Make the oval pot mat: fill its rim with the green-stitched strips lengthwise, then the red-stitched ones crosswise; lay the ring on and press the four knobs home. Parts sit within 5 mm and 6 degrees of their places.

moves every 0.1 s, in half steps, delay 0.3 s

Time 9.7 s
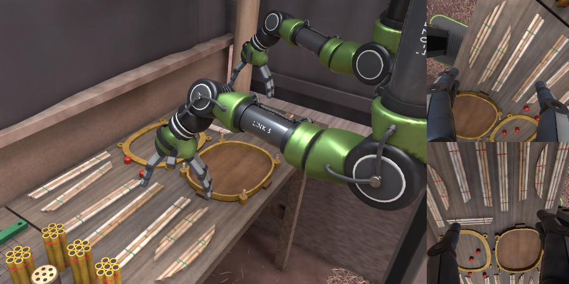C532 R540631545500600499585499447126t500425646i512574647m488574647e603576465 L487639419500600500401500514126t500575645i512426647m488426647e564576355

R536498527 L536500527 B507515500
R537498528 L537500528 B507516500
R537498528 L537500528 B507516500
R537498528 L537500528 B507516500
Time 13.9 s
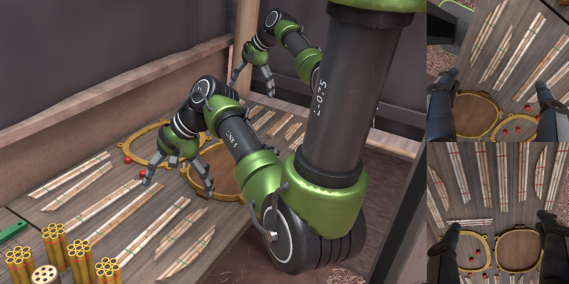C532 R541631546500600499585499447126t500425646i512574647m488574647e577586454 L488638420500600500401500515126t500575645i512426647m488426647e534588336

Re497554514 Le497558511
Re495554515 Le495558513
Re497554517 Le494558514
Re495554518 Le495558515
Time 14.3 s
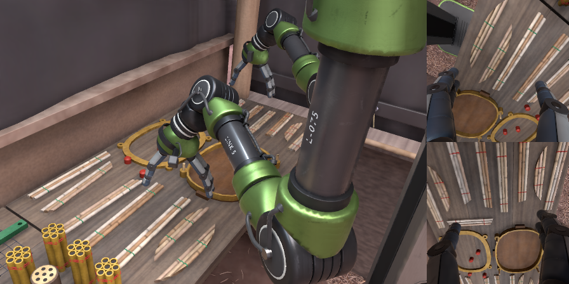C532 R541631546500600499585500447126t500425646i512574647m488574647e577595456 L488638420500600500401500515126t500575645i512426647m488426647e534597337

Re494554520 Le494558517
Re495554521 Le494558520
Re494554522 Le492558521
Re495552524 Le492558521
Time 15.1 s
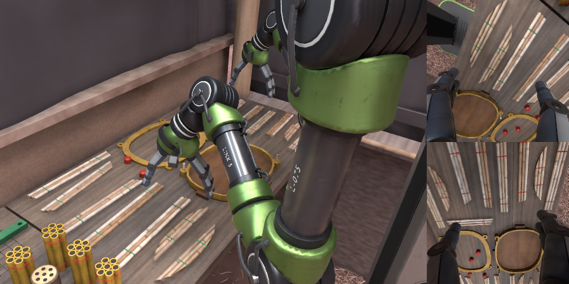C532 R541631546500600499585499447126t500425646i512574647m488574647e575611462 L488638420500600500401500514126t500575645i512426647m488426647e532615342

R502500496e492546527 Le491552528
Re493540525 Le491544525
Re495532521 Le492536521
Re495524518 Le494528517
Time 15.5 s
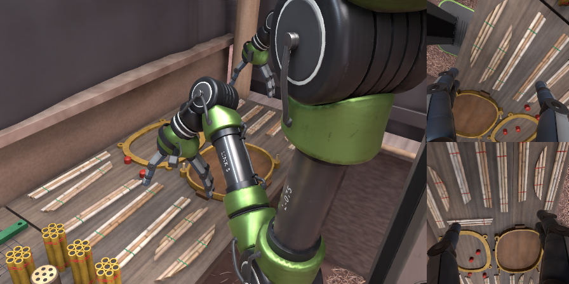C532 R541631546500600499585499447126t500425646i512574647m488574647e574619466 L488638420500600500401500515126t500575645i512426647m488426647e531623346

Re497520514 L502502496e494524514
Le497518511
hold
L501500499
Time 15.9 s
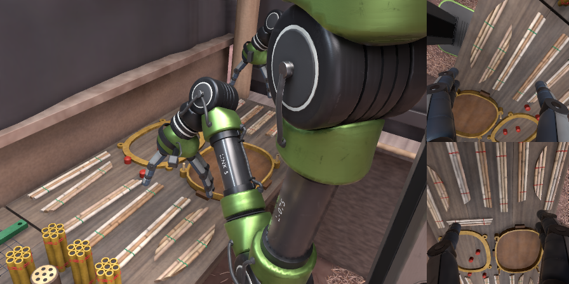C532 R541631546500600499585499447126t500425646i512574647m488574647e574624469 L488638420500600500401500514126t500575645i512426647m488426647e530628349

hold
hold
L502508496500504500500t500497500i500501500m500501500
L502516496500510500500t500493503i500506502m500506502
L502528493500520500500t500497500i500503500m500503500
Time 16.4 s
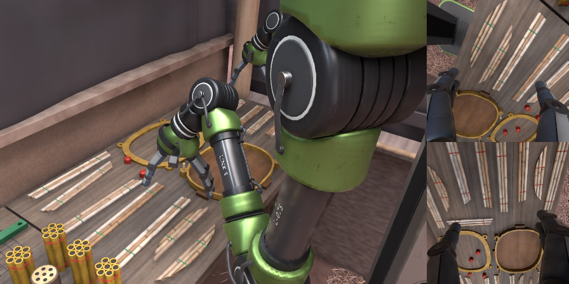C532 R541631546500600499585499447126t500425646i512574647m488574647e573625469 L488638420500600500401500514126t500575645i512426647m488426647e529630350

L503540492500528500500t500491500i500510500m500510500
L505548490500532500500t500492498i500510499m500510499
L506550489501534501500t500491499i500510499m500510499
L505550490501534501500t500490499i500510499m500510499
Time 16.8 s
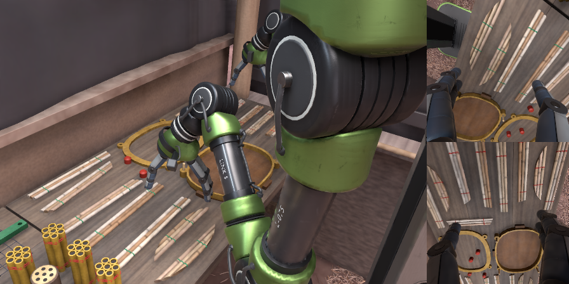C532 R541631546500600499585499447126t500425646i512574647m488574647e573625469 L488642419500600500403500523120t500569647i512432647m488432647e530630346

L505550490503534500500t500489500i500511500m500511500
L505548490501532499500t500488500i500512500m500512500
L503542492501530499500t500488500i500512500m500512500
L502534493501524501500t500488500i500512500m500512500
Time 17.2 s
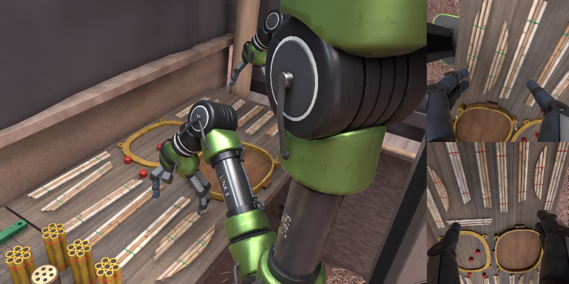C532 R541631546500600499585499447126t500425646i512574647m488574647e573625469 L489650418500600500408500540093t500556645i512446646m488446646e533631339

L500526494501518501500t500488500i500512500m500512500
Lt500488500i500512500m500512500
Lt500497500i500502500m500502500
Lt500490498i500508499m500508499
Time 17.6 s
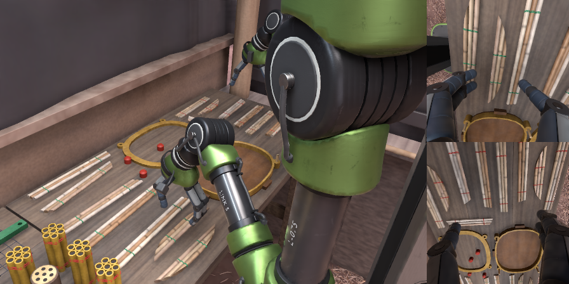C532 R541631546500600499585499447126t500425646i512574647m488574647e573625469 L489656417500600500415500553064t500542646i512460647m488460647e535630334

Lt500497500i500503500m500503500
Lt500493499i500506499m500506499
Lt500484497i500513498m500513498
L503500497t500497500i500503500m500503500
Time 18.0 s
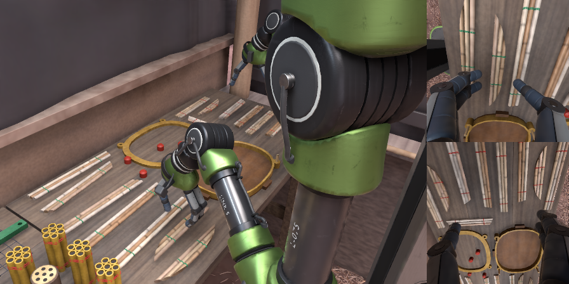C532 R541631546500600499585499447126t500425646i512574647m488574647e573625469 L489657417500600500416500554047t500532645i512468646m488468646e536630333

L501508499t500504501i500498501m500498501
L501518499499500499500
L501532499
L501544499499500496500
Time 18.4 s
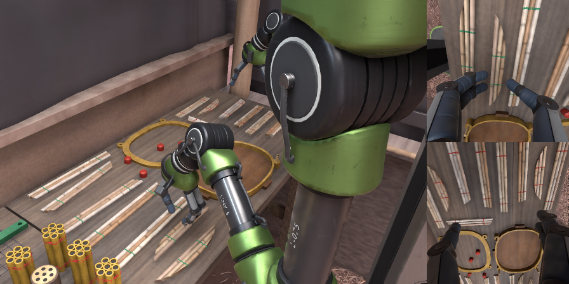C532 R541631546500600499585499447126t500425646i512574647m488574647e573625469 L489657417500600501416500554036t500526645i512473646m488473646e536630333

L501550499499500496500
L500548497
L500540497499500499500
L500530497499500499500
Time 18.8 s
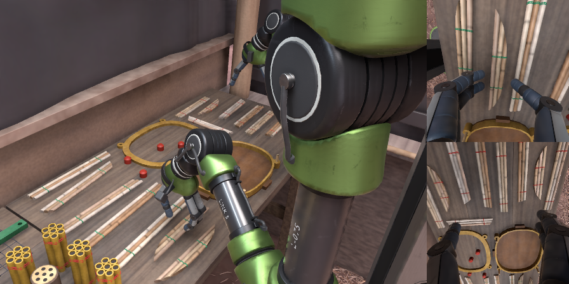C532 R541631546500600499585499447126t500425646i512574647m488574647e573625469 L489663417502600499416502554044t500531645i512470647m488470647e536630332

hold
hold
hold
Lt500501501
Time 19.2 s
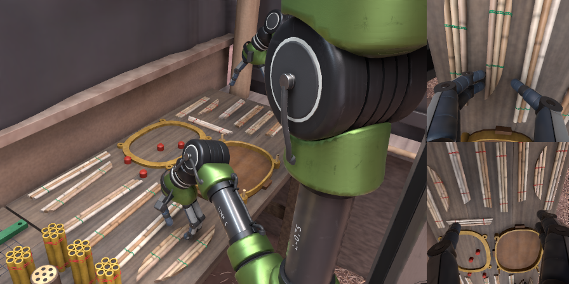C532 R541631546500600499585499447126t500425646i512574647m488574647e573625469 L489668417502600499416503554043t500530645i512470647m488470647e536630332

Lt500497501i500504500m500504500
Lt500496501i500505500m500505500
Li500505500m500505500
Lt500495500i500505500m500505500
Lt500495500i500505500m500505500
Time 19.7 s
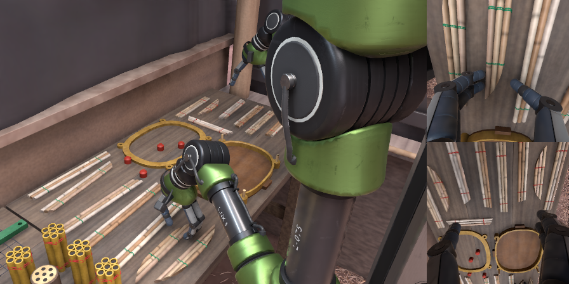C532 R541631546500600499585499447126t500425646i512574647m488574647e573625469 L489668417502600499416502554041t500529645i512472647m488472647e536630332

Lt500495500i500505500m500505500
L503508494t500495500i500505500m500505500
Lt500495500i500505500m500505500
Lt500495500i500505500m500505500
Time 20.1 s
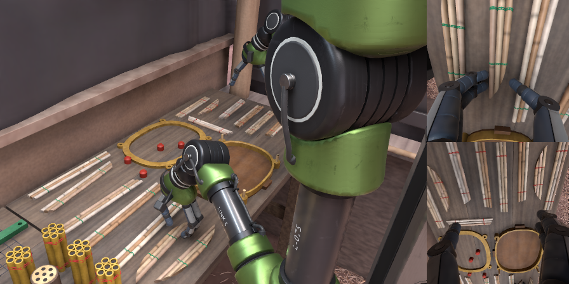C532 R541631546500600499585499447126t500425646i512574647m488574647e573625469 L488668418502600499416502554033t500527646i512478647m488478647e536630332

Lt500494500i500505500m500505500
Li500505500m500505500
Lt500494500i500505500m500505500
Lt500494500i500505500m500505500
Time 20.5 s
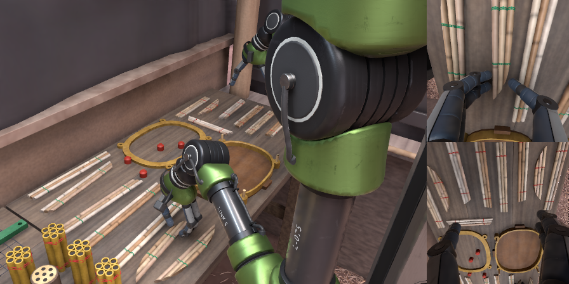C532 R541631546500600499585499447126t500425646i512574647m488574647e573625469 L488668418502600500416502554025t500526646i512483647m488483647e536630332

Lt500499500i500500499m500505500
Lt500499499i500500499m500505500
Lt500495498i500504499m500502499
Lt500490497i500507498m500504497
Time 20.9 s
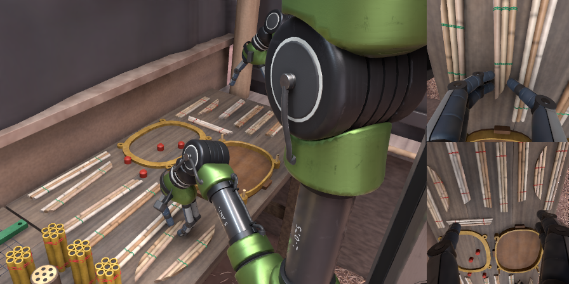C532 R541631546500600499585499447126t500425646i512574647m488574647e573625469 L488668418501600500416501554019t500524646i512487647m488488647e536630332

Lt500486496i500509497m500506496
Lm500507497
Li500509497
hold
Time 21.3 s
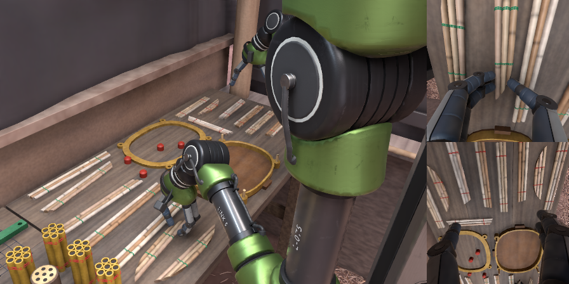C532 R541631546500600499585499447126t500425646i512574647m488574647e573625469 L488668418502600499416502554018t500524645i512488646m488490646e536630332

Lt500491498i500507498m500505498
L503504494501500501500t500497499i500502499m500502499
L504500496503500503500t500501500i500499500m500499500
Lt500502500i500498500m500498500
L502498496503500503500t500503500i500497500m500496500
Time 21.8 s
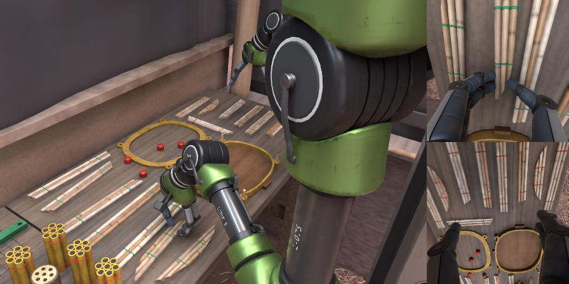C532 R541631546500600499585499447126t500425646i512574647m488574647e573625469 L488668418502600499416502554017t500523645i512488646m488490646e536630332

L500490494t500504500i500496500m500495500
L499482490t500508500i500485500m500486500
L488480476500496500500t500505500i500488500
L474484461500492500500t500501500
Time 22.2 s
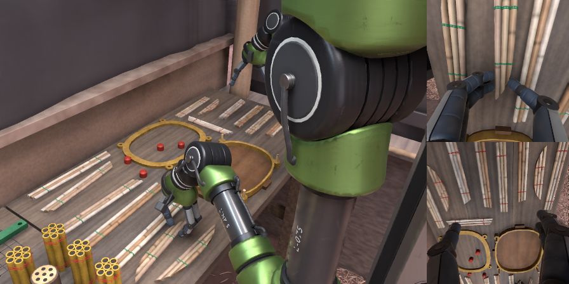C532 R541631546500600499585499447126t500425646i512574647m488574647e573625469 L489668417500600501416500554024t500527645i512485646m488486646e537630330

L461490446500490500500t500497500
L455494440500490500500
L458502443500490500500
L463510452499492501500m500499500
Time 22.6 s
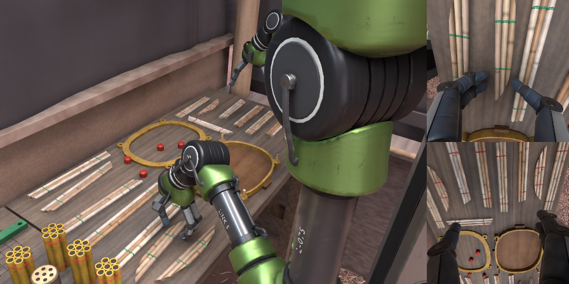C532 R541631546500600499585499447126t500425646i512574647m488574647e573625469 L486665413500600501415500552039t500530645i512473646m488474646e538630329

L476516468499494501500
L488518481
L495514491
hold
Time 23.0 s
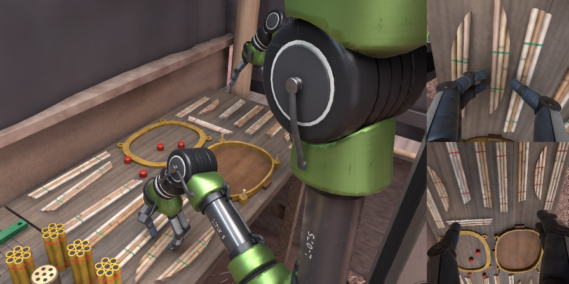C532 R541631546500600499585499447126t500425646i512574647m488574647e573625469 L480666405500600501412500548038t500529645i512473646m488473646e541630327

L500504497
hold
hold
hold
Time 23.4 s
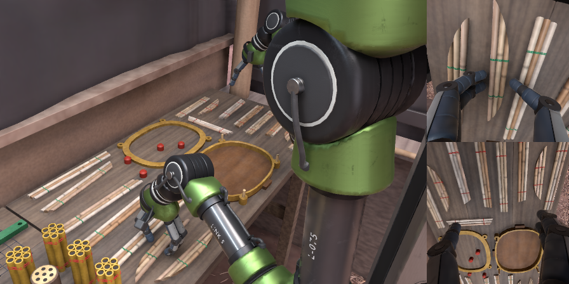C532 R541631546500600499585499447126t500425646i512574647m488574647e573625469 L479668404500600500412500547038t500528645i512473646m488473646e542629326

Lt500497500i500504500m500503500
Lt500496500m500504500
Li500504500
Lt500496500i500504500m500504500
Lt500496500i500504500m500504500
Li500504500m500504500
Lt500500501i500501500m500499500
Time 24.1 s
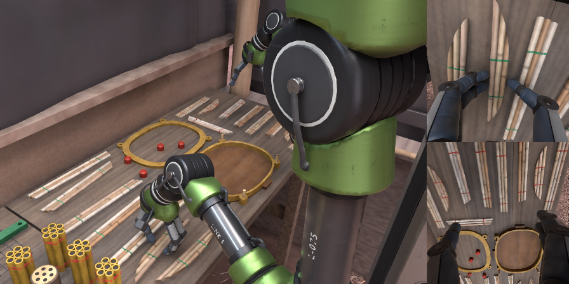C532 R541631546500600499585499447126t500425646i512574647m488574647e573625469 L479668404500600500412500547031t500525645i512477646m488477646e542629326

Lt500497499i500502499m500501499
Lt500496498i500503499m500502499
Lt500495498i500504499m500504499
L501494499
L501488499
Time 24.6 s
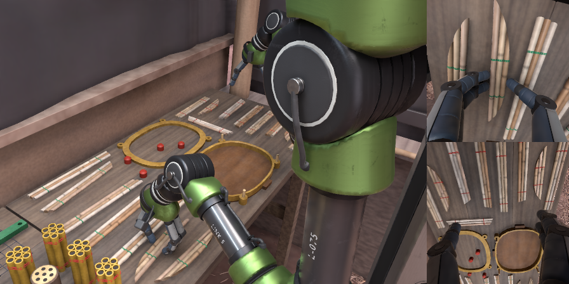C532 R541631546500600499585499447126t500425646i512574647m488574647e573625469 L479668404500600500412500547027t500523645i512479646m488479646e542629326

L501478499
L503472500
L506462503
L508454512
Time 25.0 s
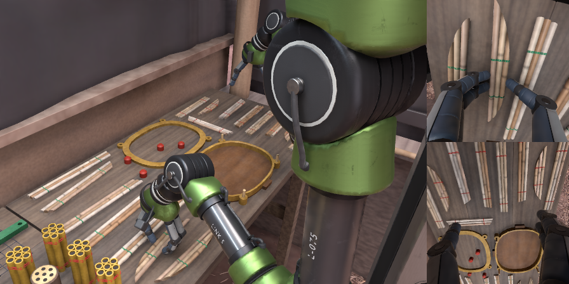C532 R541631546500600499585499447126t500425646i512574647m488574647e573625469 L479667404500600500412500547026t500522644i512479646m488479646e541630327

L515442530
L521436552
L528446577500502500500
L532464596
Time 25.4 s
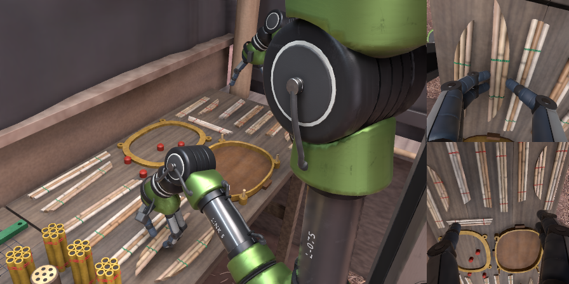C532 R541631546500600499585499447126t500425646i512574647m488574647e573625469 L480662405500600500412500547026t500522644i512479646m488479646e540630329

L536480609500504500500
L539490615501504499500
L539494615501504499500
L539496615501504499500
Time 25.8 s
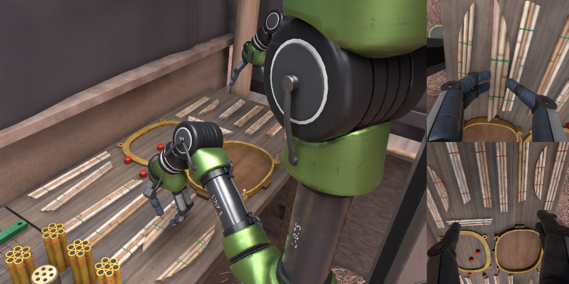C532 R541631546500600499585499447126t500425646i512574647m488574647e573625469 L484654417500600500412500548026t500522644i512479646m488479646e533631339

L537498613
L537500610501504499500
L537500610501504499500
L536498609501504501500
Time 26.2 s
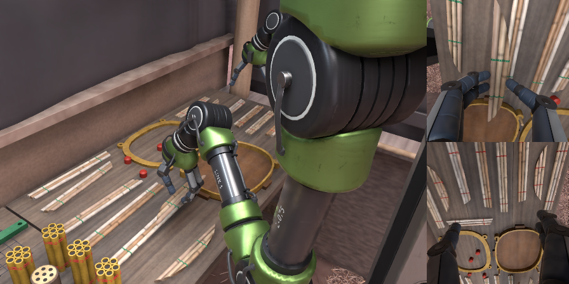C532 R541631546500600499585499447126t500425646i512574647m488574647e573625469 L489653436500600500413500550026t500522644i512479646m488479646e529629353

L534500610501504501500
L533500612501504501500
L531500613501504499500
L531498613501504499500
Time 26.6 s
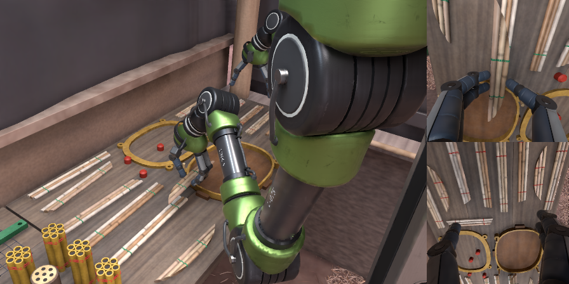C532 R541631546500600499585499447126t500425646i512574647m488574647e573625469 L495653453500600500414500552025t500522644i512479646m488479646e527626367

L534498613501504499500
L534496610503504500500
L533496603503504500500
L529496590503504500500t500498500m500502500
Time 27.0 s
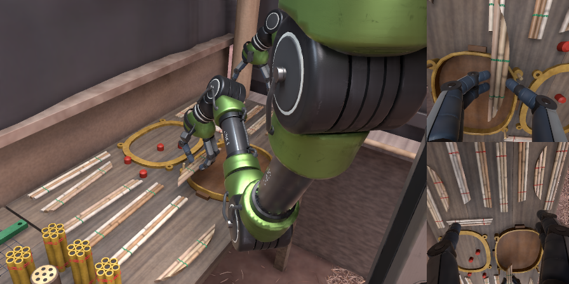C532 R541631546500600499585499447126t500425646i512574647m488574647e573625469 L499654471500600500415500553025t500522644i512479646m488479646e527620382

L526496572t500498500i500502500
L519496553t500503502i500499501m500498501
L512496530t500500501i500501500m500501500
Lt500501501i500499501m500499501
